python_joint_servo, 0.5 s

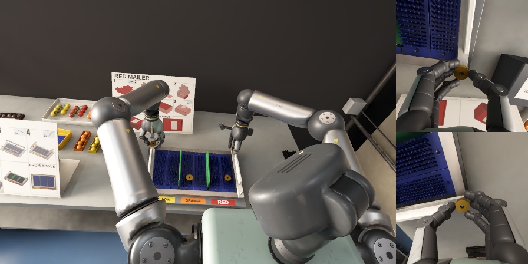R joints 108 6 -117 65 -76 29 157, 626 -64 48, -4 0 -100, 99 -16 -4, 27, tips 0 -22 145, 23 12 144, 0 24 147, -23 11 144. L joints 115 30 -134 70 -71 32 40, 633 330 48, -5 0 -100, -6 100 1, 28, tips 0 21 145, 23 -13 145, 0 -25 148, -23 -10 144. Torso joints 670. Base. Camera -83 214 806, 73 -9 -68, -2 -99 11
right.servo_j([1.892, 0.097, -2.048, 1.129, -1.325, 0.502, 2.745])
right.gripper.move(0.027)
right.move_thumb(0.000, -0.022, 0.145)
right.move_index(0.023, 0.012, 0.144)
right.move_middle(0.000, 0.024, 0.147)
right.move_ring(-0.023, 0.011, 0.144)
left.servo_j([2.014, 0.524, -2.333, 1.224, -1.241, 0.554, 0.693])
left.gripper.move(0.028)
left.move_thumb(0.000, 0.021, 0.145)
left.move_index(0.023, -0.013, 0.145)
left.move_middle(0.000, -0.025, 0.148)
left.move_ring(-0.023, -0.010, 0.144)
torso.move(0.670)
base.move(0.000, 0.000, 0.000)

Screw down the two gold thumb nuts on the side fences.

right.servo_j([1.987, 0.061, -2.233, 1.191, -1.141, 0.646, 1.919])
right.gripper.move(0.034)
right.move_thumb(0.000, -0.028, 0.144)
right.move_index(0.023, 0.023, 0.147)
right.move_middle(0.000, 0.024, 0.146)
right.move_ring(-0.023, 0.023, 0.146)
left.servo_j([1.965, 0.542, -2.221, 1.176, -1.341, 0.501, 1.571])
left.gripper.move(0.035)
left.move_thumb(0.000, 0.027, 0.145)
left.move_index(0.023, -0.023, 0.147)
left.move_middle(0.000, -0.025, 0.146)
left.move_ring(-0.023, -0.024, 0.146)
torso.move(0.669)
